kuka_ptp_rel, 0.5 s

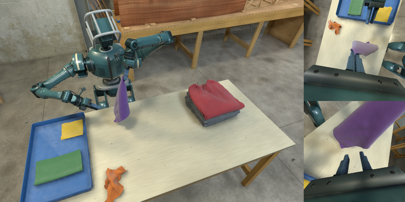R joints 67 63 -58 115 -64 68 -99, 409 -138 1040, 1 73 -68, 56 56 61, 32. L joints 144 40 -103 109 -55 72 -18, 394 75 1238, 33 -34 -88, -94 -11 -31, 2. Torso joints 388. Base. Camera 1326 -28 1938, -68 20 -70, 29 96 0

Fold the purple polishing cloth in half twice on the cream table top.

R: PTP_REL {A1 -8.50, A2 5.40, A3 0.14, A4 -5.24, A5 11.74, A6 -2.03, A7 -0.16}
L: PTP_REL {A1 2.75, A2 -3.81, A3 0.61, A4 -2.83, A5 -1.09, A6 3.51, A7 0.84}
L: GRIP(0.0)
